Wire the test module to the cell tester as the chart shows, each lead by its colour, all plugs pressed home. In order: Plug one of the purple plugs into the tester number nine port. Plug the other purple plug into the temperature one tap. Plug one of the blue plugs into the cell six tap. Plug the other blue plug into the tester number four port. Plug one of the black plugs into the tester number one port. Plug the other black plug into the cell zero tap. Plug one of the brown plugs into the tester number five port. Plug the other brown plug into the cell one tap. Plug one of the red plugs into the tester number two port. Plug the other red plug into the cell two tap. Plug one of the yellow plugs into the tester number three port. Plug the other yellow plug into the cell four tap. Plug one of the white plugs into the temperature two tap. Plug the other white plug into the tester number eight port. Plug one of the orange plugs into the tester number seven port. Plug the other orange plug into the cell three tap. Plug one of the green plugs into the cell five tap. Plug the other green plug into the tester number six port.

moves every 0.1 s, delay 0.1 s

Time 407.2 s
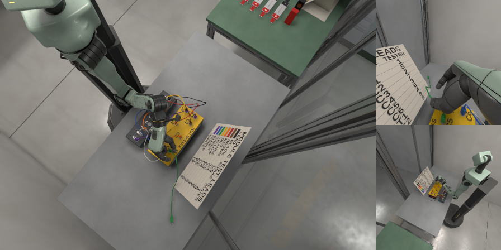C578 R481773273544580459447486416016t520531649i521580650m508553590r487548580e416794355

B496500500
B485500500
B472500500
B463500500
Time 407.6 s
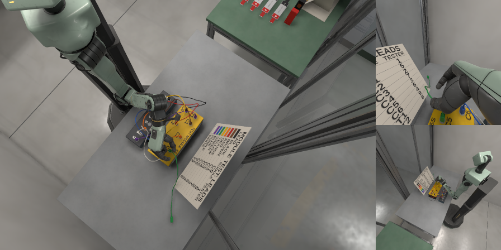C578 R479774276544580459447486416016t520531649i521580650m508553590r487548580e413794361

B461500500
R499500501 B468500500
B482500500
hold
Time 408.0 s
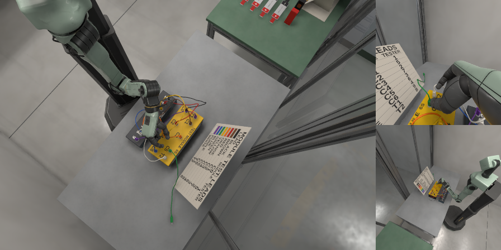C578 R472772290544579458447486417016t520531649i521580650m508553590r487548580e407794372

hold
hold
hold
hold
